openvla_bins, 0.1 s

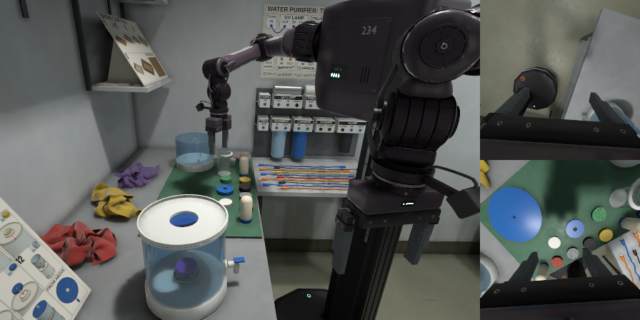R -80 -46 1036, -3 93 36, 45 -31 84, 81. L 200 144 401, -3 93 37, -98 4 -19, 110. Base. Camera 1322, 3 -93 -36

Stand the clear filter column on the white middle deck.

128 123 147 128 128 128 187 128 128 128 128 128 128 255 128 128 128
